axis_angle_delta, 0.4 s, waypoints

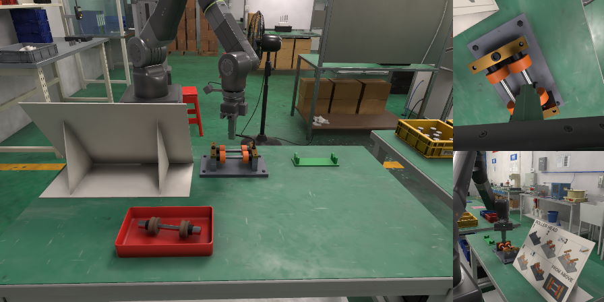R 474 290 108, 2 0 -100, -89 45 -2, 0. Base. Camera 1335 142 504, -88 13 -46, 14 99 2

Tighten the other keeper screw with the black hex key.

position: 1.5 -0.2 0.0; rotation: 0.24 0.91 0.33 1.6; gripper: 2.2
base: -0.1 0.0 0.2
